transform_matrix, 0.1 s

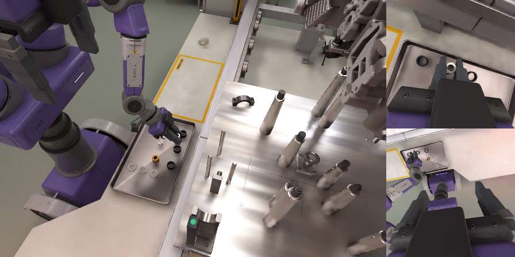R 454 -198 624, 0 0 -100, 0 -100 0, 94. L 506 68 94, 59 10 -80, 17 -99 0, 19. Camera 690 -403 852, -15 56 -81, 96 29 2
right matrix: 1.000 0.000 0.000 0.454 0.000 -1.000 0.000 -0.198 0.000 0.000 -1.000 0.624; gripper: 0.094
left matrix: 0.787 0.170 0.593 0.506 0.134 -0.986 0.104 0.068 0.602 -0.002 -0.798 0.094; gripper: 0.019

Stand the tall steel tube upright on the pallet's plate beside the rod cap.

left matrix: 0.787 0.177 0.591 0.517 0.140 -0.984 0.108 0.073 0.601 -0.002 -0.800 0.147; gripper: 0.009
